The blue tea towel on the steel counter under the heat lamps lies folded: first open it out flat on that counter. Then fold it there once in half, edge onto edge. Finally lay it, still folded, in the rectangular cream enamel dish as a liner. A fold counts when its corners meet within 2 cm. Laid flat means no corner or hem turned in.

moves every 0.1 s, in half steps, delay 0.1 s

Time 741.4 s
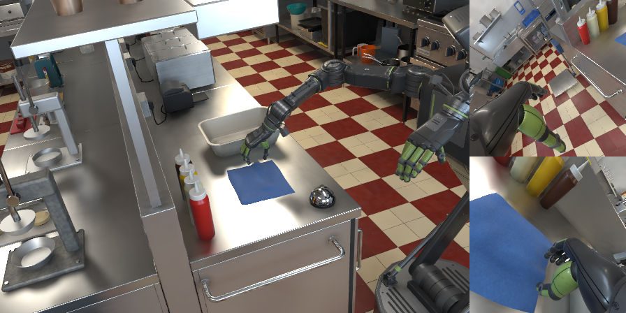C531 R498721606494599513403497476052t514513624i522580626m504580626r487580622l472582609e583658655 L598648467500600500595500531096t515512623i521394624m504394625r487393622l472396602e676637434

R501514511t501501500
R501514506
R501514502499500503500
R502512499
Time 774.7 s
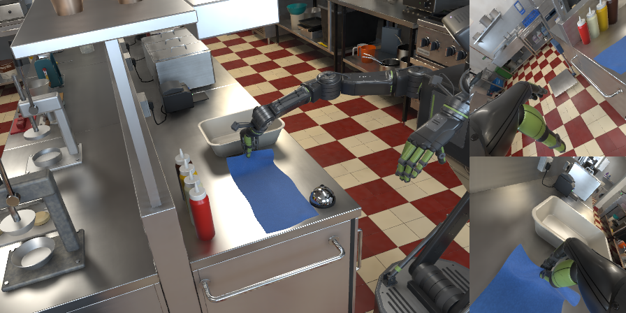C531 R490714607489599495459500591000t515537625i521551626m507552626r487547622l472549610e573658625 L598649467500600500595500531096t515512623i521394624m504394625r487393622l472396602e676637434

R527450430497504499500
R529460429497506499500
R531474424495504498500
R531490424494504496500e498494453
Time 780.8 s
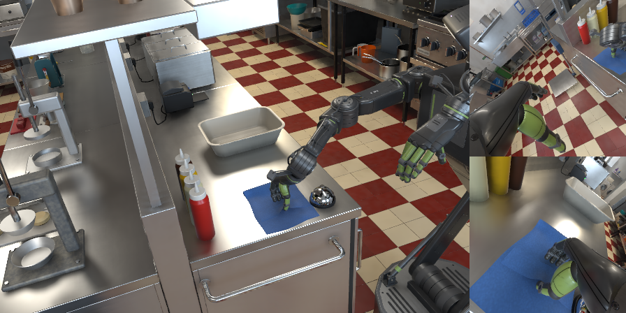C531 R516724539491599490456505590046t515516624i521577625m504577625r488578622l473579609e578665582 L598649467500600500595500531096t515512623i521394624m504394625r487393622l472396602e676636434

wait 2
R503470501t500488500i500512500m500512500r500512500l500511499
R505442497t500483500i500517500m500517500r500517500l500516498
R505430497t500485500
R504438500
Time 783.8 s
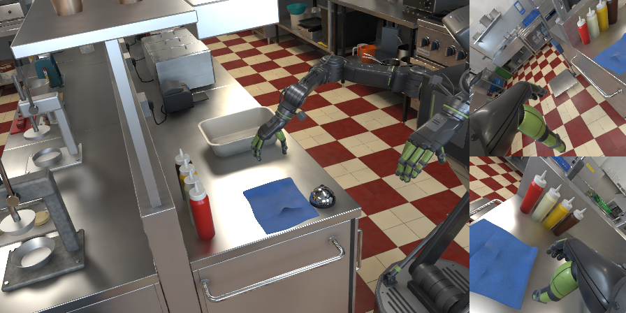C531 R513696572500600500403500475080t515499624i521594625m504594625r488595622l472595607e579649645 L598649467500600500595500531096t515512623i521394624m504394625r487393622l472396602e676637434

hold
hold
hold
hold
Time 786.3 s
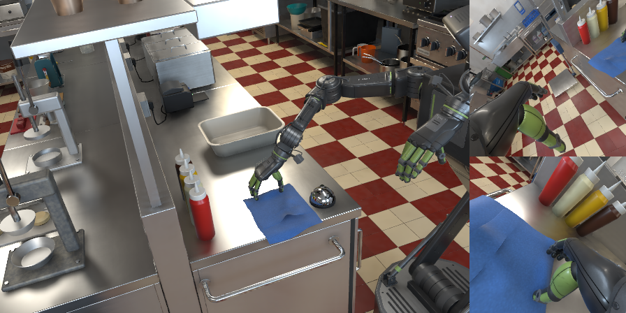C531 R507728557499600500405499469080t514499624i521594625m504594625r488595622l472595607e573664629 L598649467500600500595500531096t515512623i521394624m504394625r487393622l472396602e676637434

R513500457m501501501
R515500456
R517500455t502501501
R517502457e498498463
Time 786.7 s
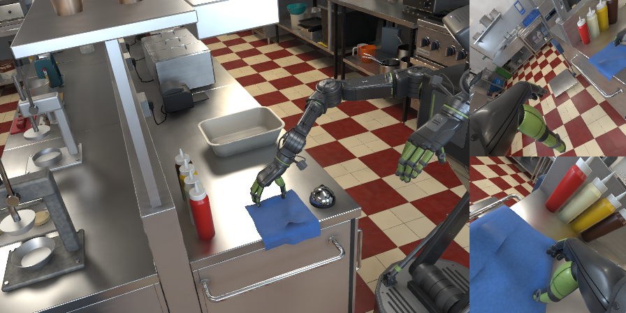C531 R509728548499600500405499469080t515500624i521594625m504595626r488595622l472595607e572665621 L598649467500600500595500531096t515512623i521394624m504394625r487393622l472396602e676637434

R517502457m500499500 Le496504500
R516502457
R516502459i500499500m500501500r500497500l500498501e500502462
R517500457t501505501i500497501m500499500r500495500l500496502e500494458
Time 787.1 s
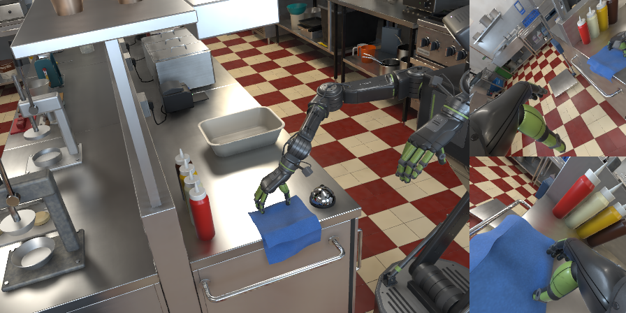C531 R512728538499600500405499469080t515499625i521594625m504595625r488595622l472595607e572665614 L599649467500600500595500531096t515512623i521394624m504394625r487393622l472396602e676637434

R517502457t500509501i500495501m500498500e501500460
R516502457t500511501i500494501
R516502459t501511500i500495500m500498500
R516502457t502507500r500499500
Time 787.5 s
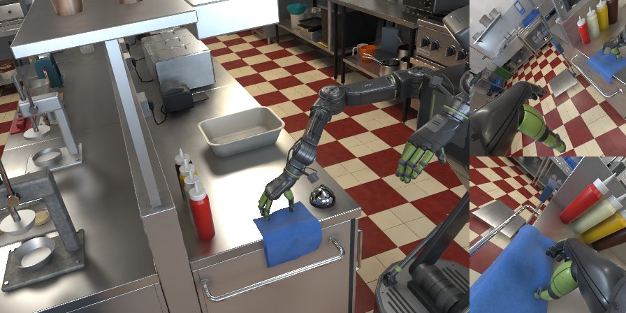C531 R515728529500600500405500469072t513505625i521590626m504593625r488590622l472591608e572665606 L599649467500600500595500531096t515512623i521394624m504394625r487393622l472396602e676637434

R515502460t502502500m500498500r500498500l500498501
R511502475t502500500m500497500r500496500l500496501
Rt502498500r500496500
Rt502497500l500497500
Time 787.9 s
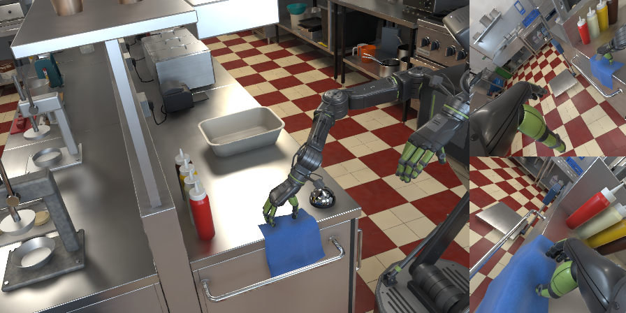C531 R518728521500600500405500469064t513510625i521587626m504591625r488588622l472589609e573665599 L598649467500600500595500531096t515512623i521394624m504394625r487393622l472396602e676637434

Rr500498500
Rl499502499
Rt501497499i500501499l499503498
hold
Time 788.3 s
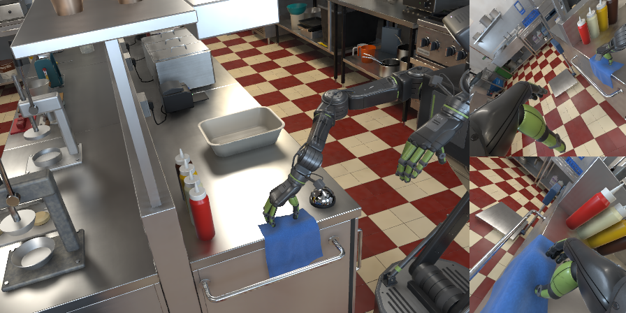C531 R518728521500600500405500469065t514508625i521587626m504590625r488585622l473583611e573665599 L598649467500600500595500531096t515512623i521394624m504394625r487393622l472396602e676637434

R502502504r500499500l499503498
Rt501500500i500499500m500498500r500498500l499502498
Ri500498500l499501498
Rt500501500r500498500
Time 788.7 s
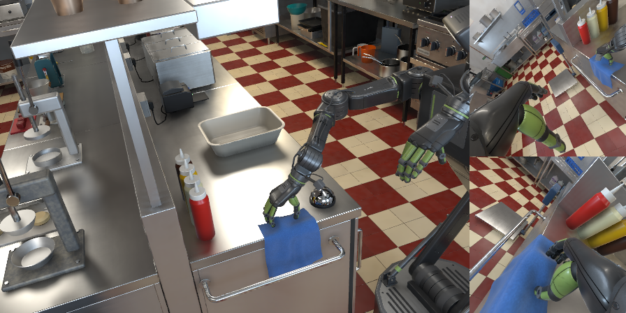C531 R518728521499600500405499469067t515506624i521588625m504589625r488584622l473583611e573666599 L598649467500600500595500531096t515512623i521394624m504394625r487393622l472396602e676637434

hold
Ri500499500m500499500
Rr500499500
hold
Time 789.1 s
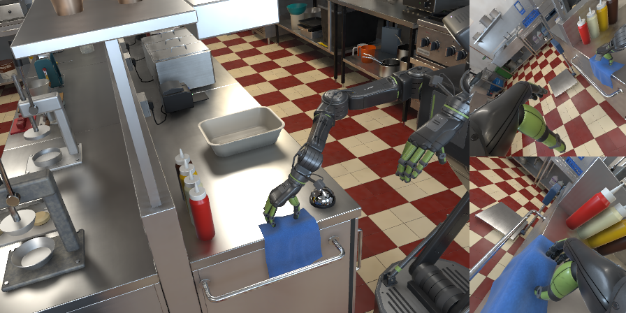C531 R518728521499600500405499469066t515506624i521586625m504588625r488582622l472583609e573666599 L599649467500600500595500531096t515512623i521394624m504394625r487393622l472396602e676637434

Rt500501500i500499500m500499500l500499500
hold
R496502520
R489502543i500499500r500499500
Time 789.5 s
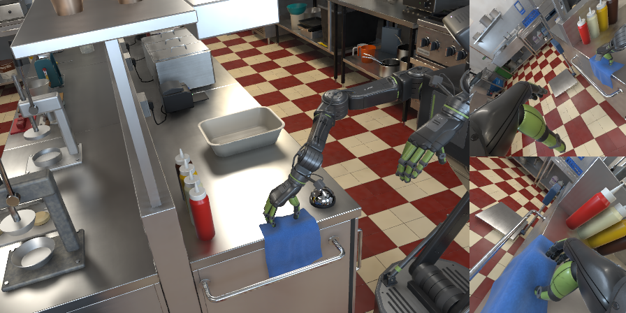C531 R518728521500600500405499469065t515507624i521586625m504587625r488581622l472583609e573666599 L599649467500600500595500531096t515512623i521394624m504394625r487393622l472396602e676637434

R484502560t500502500m500499500
R482502566i500499500e494494549
R482502566i500499500
R483502563i500498500m500499500r500499500l500499500
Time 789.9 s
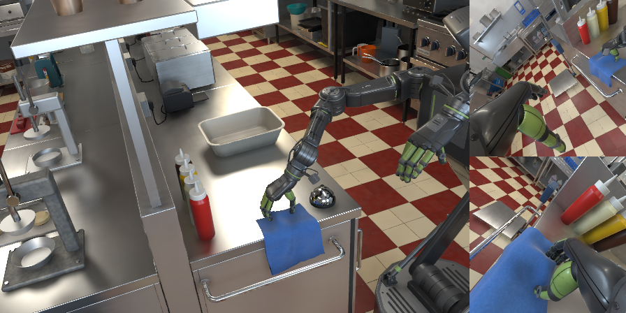C531 R515728530499600499405499469063t516507624i521585625m504586625r488580622l472582609e572665607 L598649467500600500595500531096t515512623i521394624m504394625r487393622l472396602e675637434

R483502563
R483502563t499502500
R483502563m500499500r500499500l500499500
R483502563
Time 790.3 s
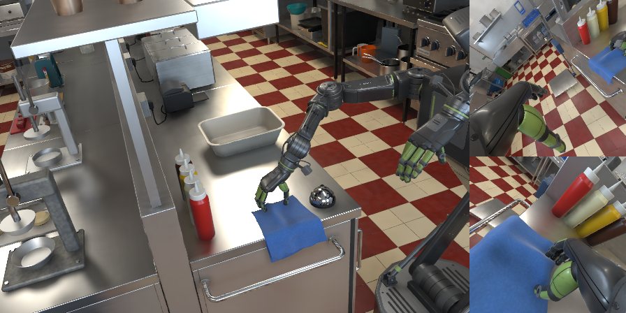C531 R511728542500600500405499469062t516508624i521584625m504586625r488580622l472582609e572665617 L599648467500600500595500531096t515512623i521394624m504394625r487393622l472396602e675637434

R483502563i500499500e506494541
R483502563m500499500r500499500l500499500
R482502561
R483502563t499502500i500499500
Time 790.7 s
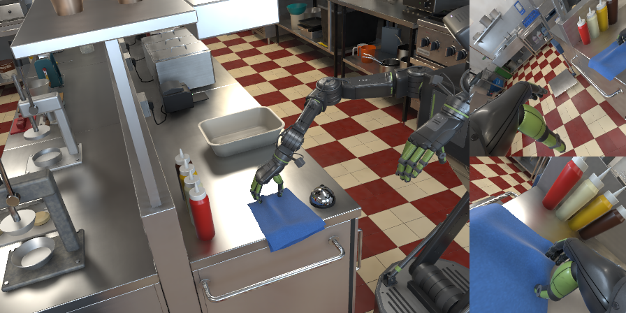C531 R507728554499600500405499469060t516509624i521583625m504585625r488579622l472581609e573664626 L598648467500600500595500531096t515512623i521394624m504394625r487393622l472396602e676637434

R485502562m500499500
R485502562r500499500l500499500
R485502562i500499500m500499500
R483502563
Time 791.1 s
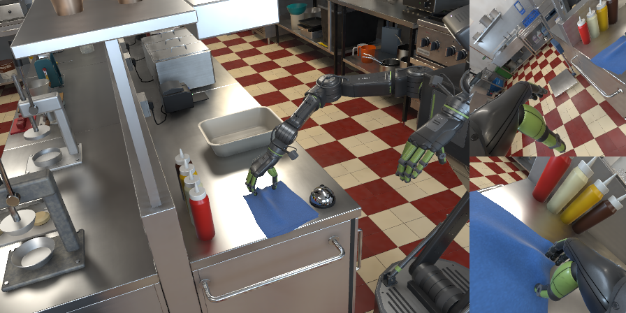C531 R503728567500600499405499469058t516510624i521582625m504584625r488578622l472580609e575664634 L599649467500600500595500531096t515512623i521394624m504394625r487393622l472396602e676637434

R482502561
R483502563t499501500i500499500m500499500r500499500e507494525
R485502562e506496523
R483502563l500499500
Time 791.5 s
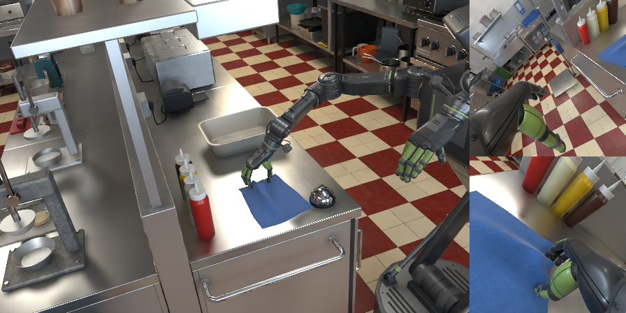C531 R499728578500600499405499469057t516511624i521582625m504583625r488578622l472579609e576664640 L598649467500600500595500531096t515512623i521394624m504394625r487393622l472396602e676637434

R484502560t499501500
R485502562i500499500
R485502562
R484502560t499501500m500499500r500499500
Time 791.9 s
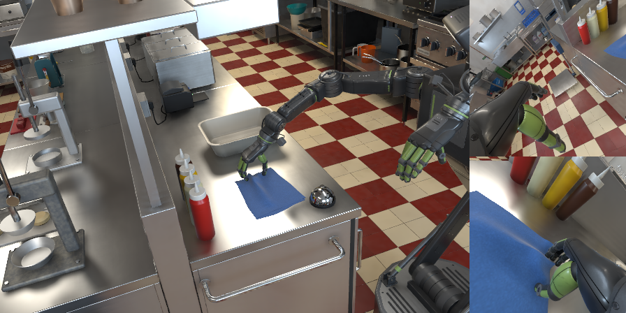C531 R495728591499600500405499469056t517511624i521581625m504583625r488577622l472579609e578665645 L598648467500600500595500531096t515512623i521394624m504394625r487393622l472396602e676637434

R490502544
R497502521
Rt498502500i500499500l500499500
R502502504
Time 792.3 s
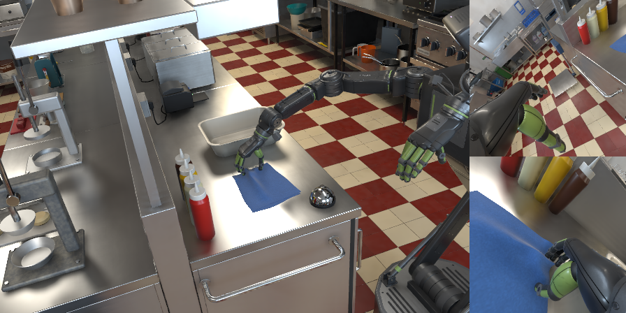C531 R492728599499600499405499469055t517511624i521581625m504582625r488576622l472579609e580666647 L598648467500600500595500531096t515512623i521394624m504394625r487393622l472396602e676637434

R502500504
R502482504m500499500r500499500
R503454503
R511430499i500499500e507468515
R524422495t500493500i500508500m500507500r500513500l500510500e509462520 Le498498501
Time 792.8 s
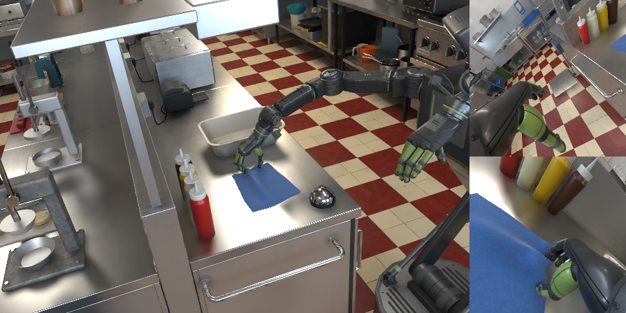C531 R492724599500600500405499469053t515513624i521580625m504581625r488575622l472578609e580664648 L598649467500600500595500531096t515512623i521394624m504394625r487393622l472396602e676637434

R538420491t500486500i500514500m500513500r500517500l501517498e514460525
R548420489i500513500r500516499
R551416487499500498500r500509499
R552418489l500503499
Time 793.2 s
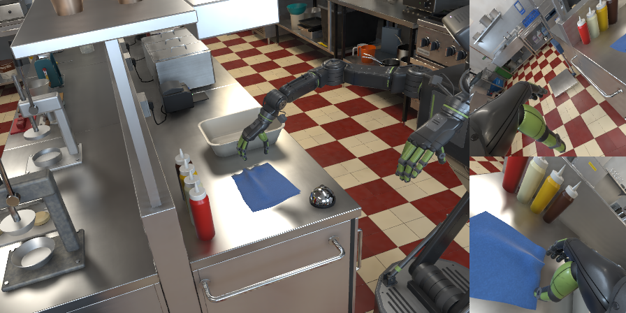C531 R499708598499600500405499469075t515502624i521592625m504592625r488591622l473593608e583656654 L599648467500600500595500531096t515512623i521394624m504394625r487393622l472396602e676637434

R536442492l500501500
R516474497
hold
hold
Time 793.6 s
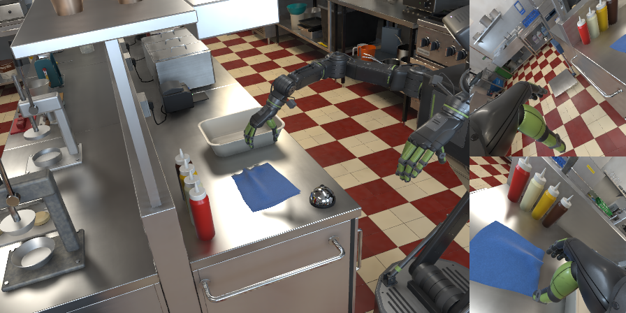C531 R507696596499600500405499469080t515499624i521594625m504594625r488595621l473596607e586652658 L599648467500600500595500531096t515512623i521394624m504394625r487393622l472396602e676637434

hold
hold
hold
R504496498
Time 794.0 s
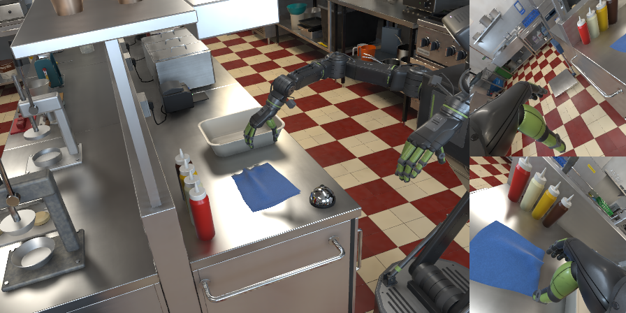C531 R507696596500600500405500469080t515499624i521594625m504594625r488595621l473595607e586652658 L598649467500600500595500531096t515512623i521394624m504394625r487393622l472396602e676637434

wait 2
R502498499
hold
R500506491500498500500t500494500i500507500m500507500r500507500l499506497
R492532468496494500500t500489499i500509500m500512500r500512500l499508496
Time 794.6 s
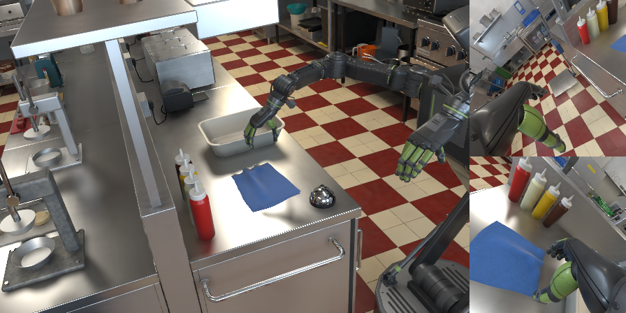C531 R507696596500600500405500469080t515499624i521594625m504594625r488595621l473595607e586652658 L598648467500600500595500531096t515512623i521394624m504394625r487393622l472396602e676637434

R485556445490492498500
R481568436488490497500i500505499m500506500l500506497
R481566436488490499500
R486562447489492501500l500502499e479526464
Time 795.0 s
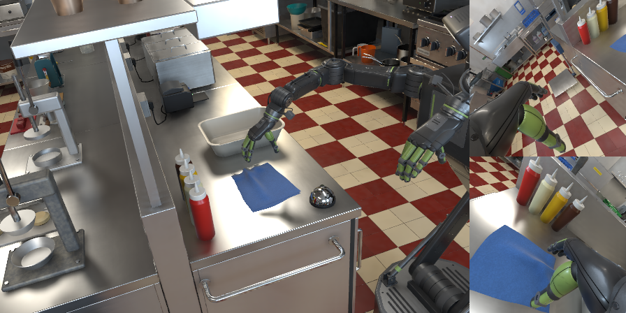C531 R504706586502600494407499464096t515488623i521604625m504606625r488607621l472603603e581657651 L598648467500600500595500531096t515512623i521394624m504394625r487393622l472396602e676637434

R490558460491494500500
R496552478494496501500
R499548489
R501540497
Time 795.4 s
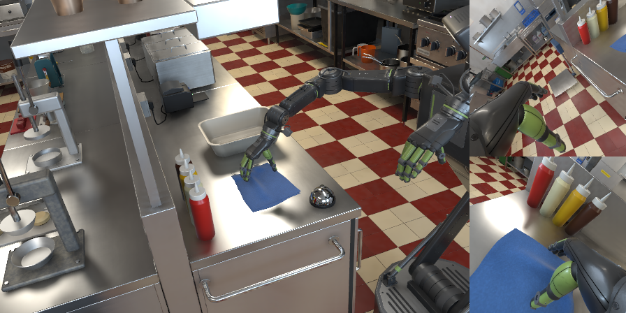C531 R501720576503599488409498459096t515488623i521606624m504606625r488607621l472605602e578662645 L598649467500600500595500531096t515512623i521394624m504394625r487393622l472396602e676637434

R501532502
R501524502
R503516501
R503508501
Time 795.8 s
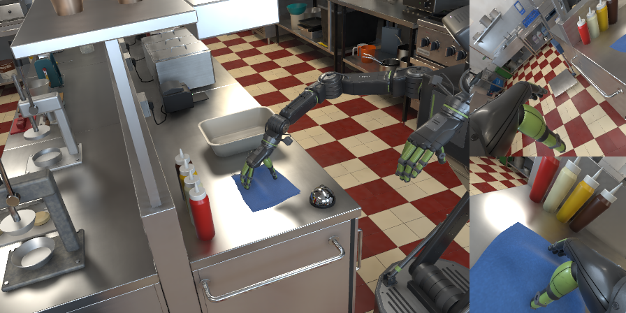C531 R501727576503599487409497459096t515488623i521606624m504606625r488607621l472605602e578666643 L598648467500600500595500531096t515512623i521394624m504394625r487393622l472396602e676637434

hold
R503504501502500499500t501500500
hold
hold
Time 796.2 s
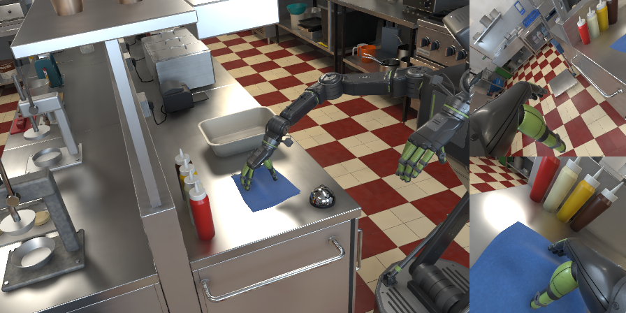C531 R501728576502599487409497459096t514488623i521606624m504607625r488607621l472605602e578667643 L599648467500600500595500531096t515512623i521394624m504394625r487393622l472396602e676637434

Rt501511502i500495501m500495500r500495500l500497502
Rt500511502
Ri500493500m500494500r500495500l500497502
R503504503t500507500i500494500m500494500r500495500l500496502 L501498502
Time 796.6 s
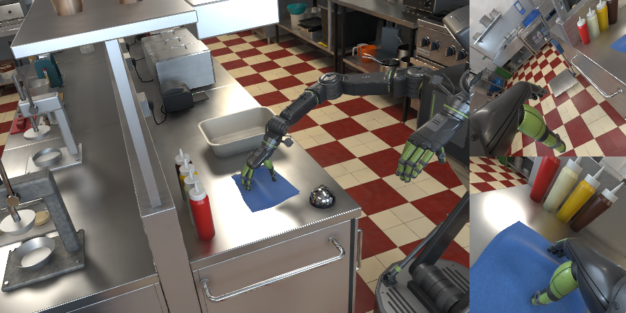C531 R501728575502599488409497459094t515494624i521601625m504604625r488602621l472602604e578667643 L599648467500600500595500531096t515512623i521394624m504394625r487393622l472396602e676637434

Rt500506500i500495500m500494500r500495500
Rt500507500i500494500m500494500r500495500l500497501
Rt500508501i500494500m500493501r500495500
Rt499508501i500494500m500494501r500495500
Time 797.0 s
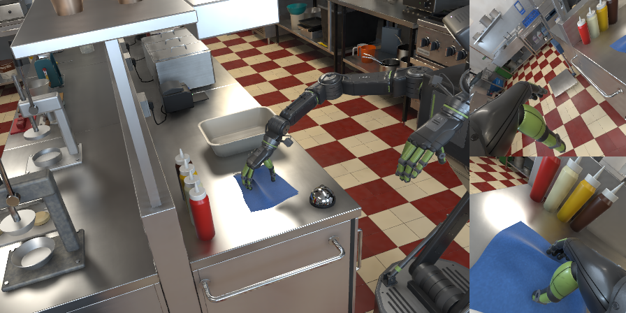C531 R501728575502599488409497459082t516499624i521593625m504598624r488596621l472598606e578667643 L598649467500600500595500531096t515512623i521394624m504394625r487393622l472396602e676637434

Rt499508500i500494500m500494500r500495500l500491504
Ri500494500m500495500r500495500l501485504
Ri500494500m499495500r500495500l501487503
Rt500506500i500494500m499494500r500495500l500494500
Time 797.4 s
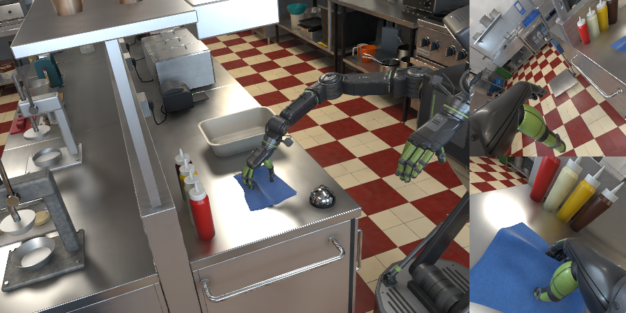C531 R501728575502599488409497459070t515504624i521585625m505593625r488590621l473586610e578667643 L598649467500600500595500531096t515512623i521394624m504394625r487393622l472396602e675637434

Rt500507500i500495500r499495500l500497500
Ri500495500m500495500r499495500l500496500
Rt500507501i500495501m500495501r500495500l500495500
Rt500506501i500495500m500495501r500495500
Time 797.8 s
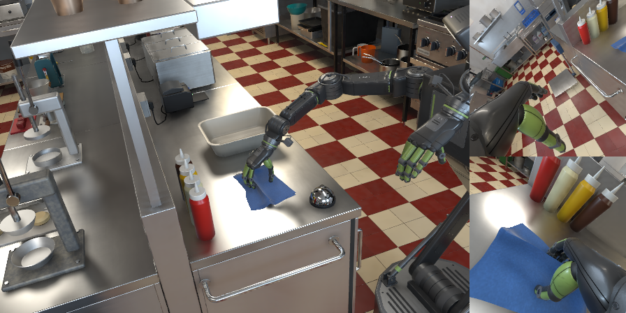C531 R501728575502599488409497459060t515508624i521579625m504587625r487583621l473580609e578667643 L598649467500600500595500531096t515512623i521394624m504394625r487393622l472396602e675637434

Ri500495500m500495501r500495500l500496500
Rt500505500i500494500m500495500r500495500l500496500
Ri500495500m500495500r500495500l500496500
Rt500505500i500494500m500495500r500495500l500496500
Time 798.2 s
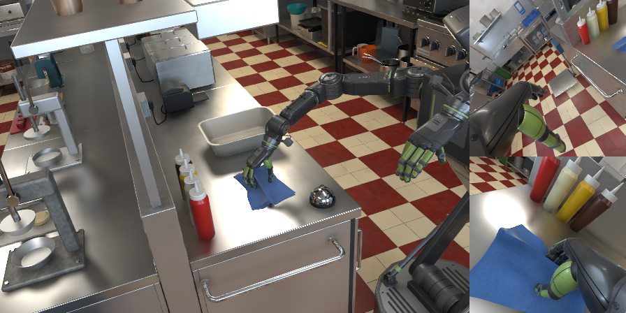C531 R501727575502599488409497459052t515511625i521573626m504583625r487577621l472575609e578667643 L598649467500600500595500531096t515512623i521394624m504394625r487393622l472396602e675637434

Ri500493500m500495500r500495500l500495500
Rt500501500i500493500m500495500r500495500l500495500
Ri500493500m500495500r500495500l500495500
Ri500492499m500495500r500495500l500495500
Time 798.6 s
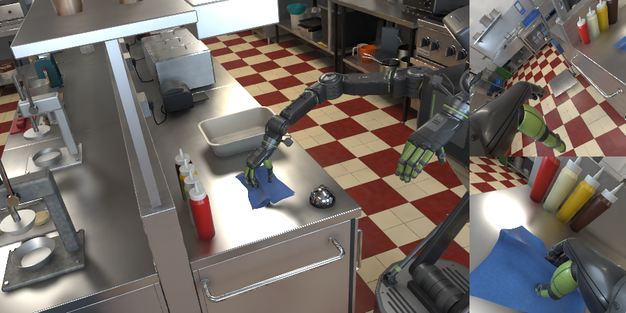C531 R501727575502599488409497459048t515511625i521568626m504580625r487572621l472570609e578667643 L598649467500600500595500531096t515512623i521394624m504394625r487393622l472396602e675637434

Ri500492499m500495500r500495500l500495500
Ri500492499m500495500r500495500l500494500
Ri500493500m500495500r500495500l500494500
Ri500493500m500495500r500495500l500494500
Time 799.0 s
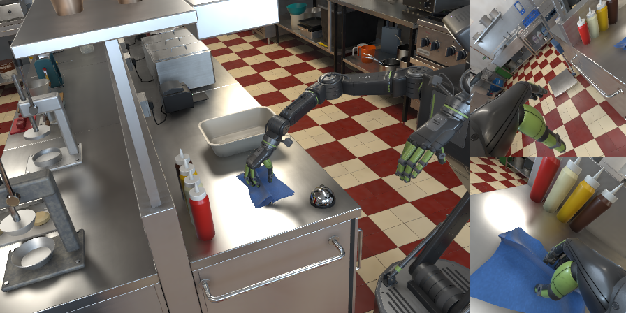C531 R501727575502599488409497459041t515510625i521560626m504573625r487565622l472562609e578667643 L598649467500600500595500531096t515512623i521394624m504394625r487393622l472396602e676637434

Ri500493499m500495500r500495500l500494500
Ri499491499m500495500r500495500l500494500
Rm500495500r500495500l500494500
Ri500494499m500495500r500495500l501494500
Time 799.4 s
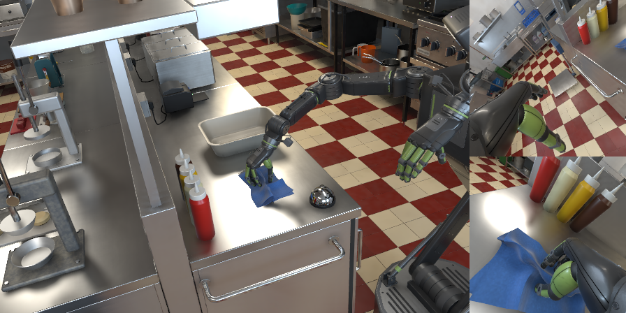C531 R501727575502599488409497459035t516510625i521552626m504567625r487559622l472555610e578667643 L598648467500600500595500531096t515512623i521394624m504394625r487393622l472396602e676637434

Ri500495499r500495500l501495500
Rm500496500r500495500
Rm500496500r500494500
Rm500496501r500494500
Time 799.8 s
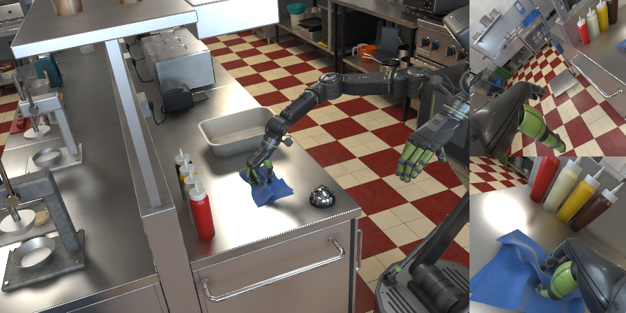C531 R501727575502599488409497459029t516510625i521547625m504562625r487554622l473549610e578667643 L598649467500600500595500531096t515512623i521394624m504394625r487393622l472396602e676637434

Rm500496501r500494500
Rm500496500
Ri500502501m500495500
Rm500495500
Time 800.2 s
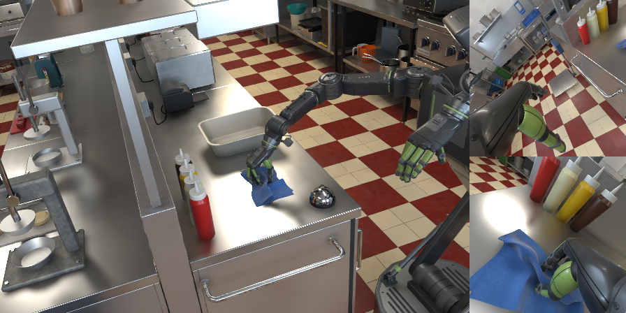C531 R501727575502599488409497459027t516510625i521547624m504558625r487547622l473549610e578666643 L598649467500600500595500531096t515512623i521394624m504394625r487393622l472396602e676637434

Rm500495500
Rt500515499i500498499m500500499
Rt501533495i499489496m501496498r500501500
Rt503545486i498482491m501492496
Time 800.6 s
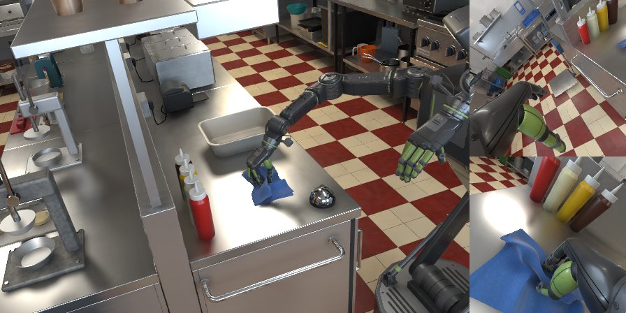C531 R501727575502599488409497459023t516513625i521548625m504554625r488546622l473549610e578667643 L598649467500600500595500531096t515512623i521394624m504394625r487393622l472396602e676637434

Rt504545481i497480489m501489495
Rt504541481m500489496r501494497
Ri497478487
Rt503539481m500493498
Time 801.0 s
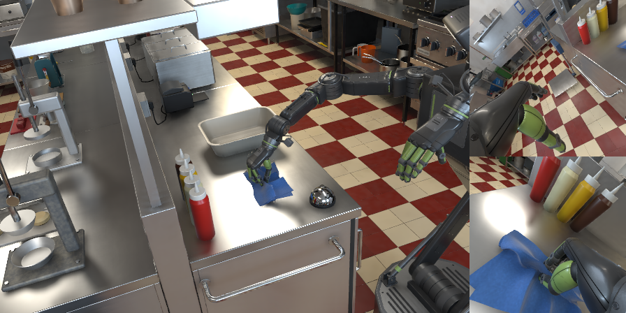C531 R501728575502599488409497459000t517531623i521547625m504546621r487546621l473549610e578667643 L598648467500600500595500531096t515512623i521394624m504394625r487393622l472396602e676637434

Rt504540480
hold
Ri497477487m502493497
Rm502492497
hold
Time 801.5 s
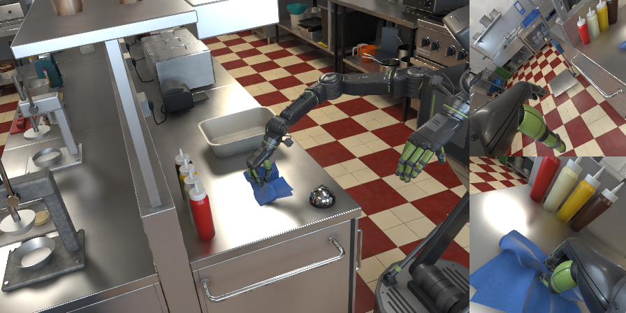C531 R501728575502599488409497459000t517532623i521548625m503545622r488543620l473549610e578667643 L598648467500600500595500531096t515512623i521394624m504394625r487393622l472396602e676637434

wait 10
Rt503540480
R503506501
hold
hold
hold
hold
R503506503
hold
hold
hold
hold
hold
hold
hold
hold
R503488503
